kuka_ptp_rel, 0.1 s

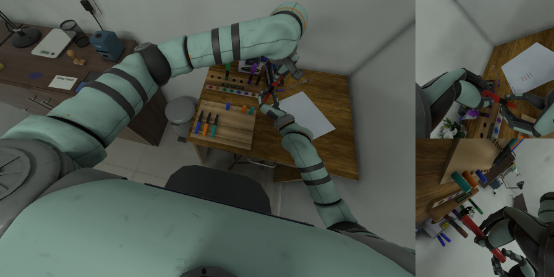R joints 8 28 -24 114 41 -12 -101, 511 -127 134, 100 -1 2, 1 100 -2, 13, tips 13 26 104, 18 53 105, 3 52 105. L joints 82 16 -58 85 73 -90 70, 517 -128 209, 1 0 -100, -80 59 -1, 10, tips 12 -29 105, 20 -51 105, 5 -51 105. Torso joints 230. Base. Camera 126 13 577, 33 11 -94, 22 -97 -3

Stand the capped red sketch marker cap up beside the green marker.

R: PTP_REL {A1 -0.19, A2 -0.03, A3 0.03, A4 0.21, A5 -0.07, A6 -0.07, A7 0.02}
R: GRIP(17.6)
R: SET_thumb({thumb_x 0.0, thumb_y -1.5, thumb_z 0.0})
R: SET_index({index_x 0.0, index_y 1.6, index_z 0.0})
R: SET_middle({middle_x 0.0, middle_y 1.4, middle_z 0.1})
L: GRIP(0.0)
L: SET_thumb({thumb_x 0.3, thumb_y 1.3, thumb_z 0.1})
L: SET_index({index_x 0.4, index_y -1.3, index_z 0.7})
